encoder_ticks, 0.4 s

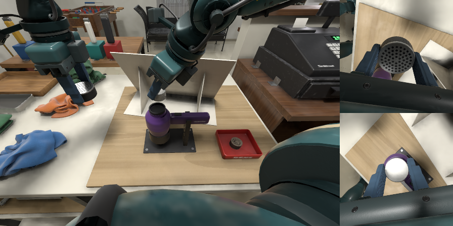R joints -21 140 45 131 -65 44 35, 386 -112 251, 41 29 -87, 59 -81 1, 38. L joints 139 14 -127 89 -41 77 126, 451 67 253, 0 1 -100, 96 -28 0, 56. Torso joints 320. Base. Camera 105 -31 451, 66 -27 -70, -38 -93 0
1808,3639,2555,3535,1312,2551,2449,38,3626,2212,604,3057,1577,2926,3481,56,320,0,0,2048

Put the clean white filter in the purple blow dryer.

1739,3617,2585,3549,1245,2544,2458,29,3625,2213,604,3059,1576,2924,3481,47,321,0,0,2048
